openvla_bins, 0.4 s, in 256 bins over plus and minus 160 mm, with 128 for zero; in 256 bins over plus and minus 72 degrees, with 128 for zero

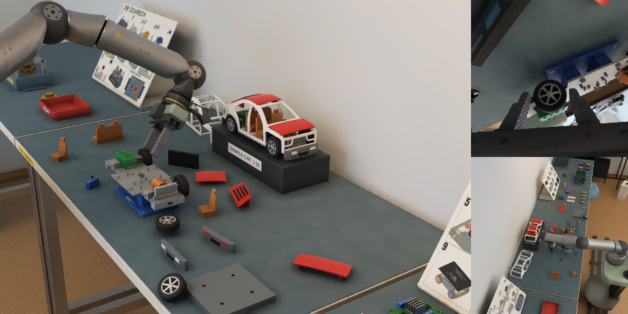R -207 -13 1557, -42 87 -25, 51 0 -86, 56. Base. Camera 671, 0 -92 -39

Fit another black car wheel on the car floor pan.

137 83 100 130 128 129 158 128 128 128
